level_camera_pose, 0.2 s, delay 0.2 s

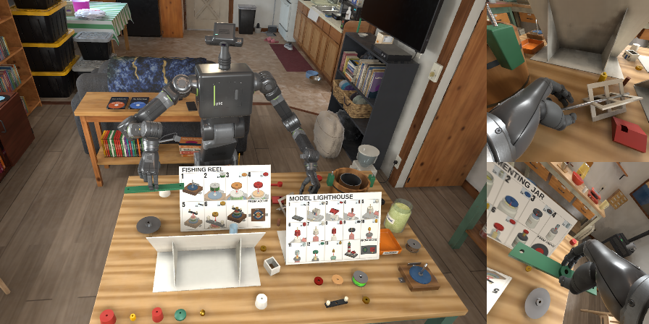R -307 871 1024, -1 100 -5, 6 -5 -100, 20, tips 15 27 124, 24 61 125, 7 64 125, -10 43 56, -22 42 51. L 382 1122 1286, -50 77 -40, -63 0 78, 21, tips 15 -29 125, 24 -65 126, 6 -65 125, -10 -40 66, -22 -39 60. Base. Camera 1161, 3 58 81, 100 -6 0
R423718506499600495506495400020t500500500i500500500m500500500r500500500l500500500 L595781571450577460437500578021t500500500i500500500m500500500r500500500l500500500 B500500500

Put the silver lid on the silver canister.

R423718506500600495506495400006t502518494i499492497m499492497r500499500 L596781571449577461439500580021m500500501l500500501
